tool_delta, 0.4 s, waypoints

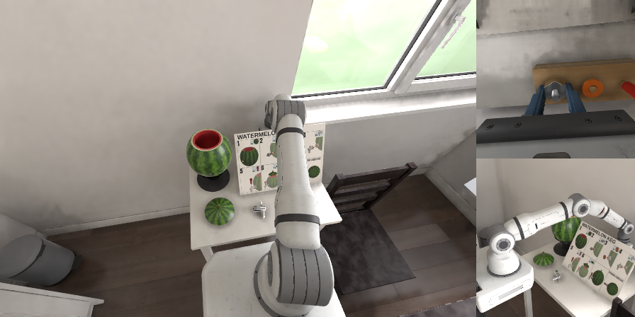R 170 787 792, 0 100 0, -98 0 -18, 33. Base. Head -10 50. Camera 837, 0 77 64, 100 0 0

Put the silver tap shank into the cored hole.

R500500487500500500467 B500500500
